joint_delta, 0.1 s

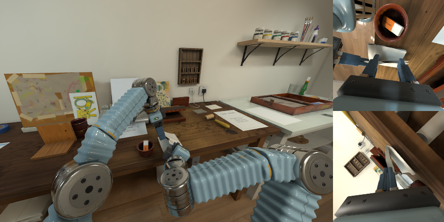R joints 58 29 124 140 -101 102 45, 412 -176 58, 90 -35 -27, -4 56 -83, 2. L joints -39 47 14 33 -14 104 -43, 488 -126 88, 0 -25 -97, 100 2 0, 53. Torso joints 250. Camera 61 -28 390, 88 -26 -40, -29 -96 0

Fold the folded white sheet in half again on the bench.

R501501500500500500500499 L489519487488481519495500
